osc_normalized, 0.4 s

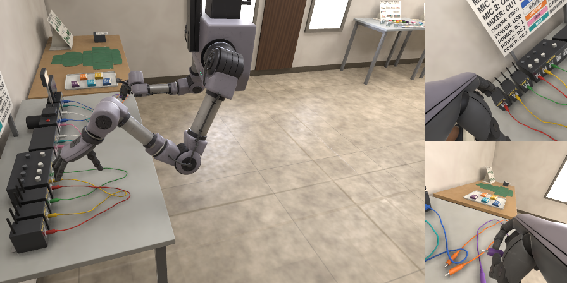R 422 -505 99, 39 -7 -92, 2 -100 8, 0, tips 14 36 108, 22 55 110, 5 45 62, -12 43 55, -28 40 50. L 521 322 263, 0 0 -100, -100 0 0, 96, tips 15 12 123, 26 -106 124, 5 -106 125, -16 -106 122, -40 -102 103. Base. Camera 313 1107 897, -22 -79 -57, -97 23 6

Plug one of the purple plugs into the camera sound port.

[0.001, -0.002, 0.001, -0.032, 0.001, -0.229, 1.00, -0.009, -0.047, 0.032, 0.000, 0.044, 0.033, 0.000, 0.000, 0.000, 0.000, 0.000, 0.000, 0.000, 0.000, 0.000, 0.000, 0.000, 0.000, 0.000, 0.000, 0.000, -1.00, 0.000, 0.000, 0.000, 0.000, 0.000, 0.000, 0.000, 0.000, 0.000, 0.000, 0.000, 0.000, 0.000, 0.000, 0.000, 0.000, 0.000, 0.000]
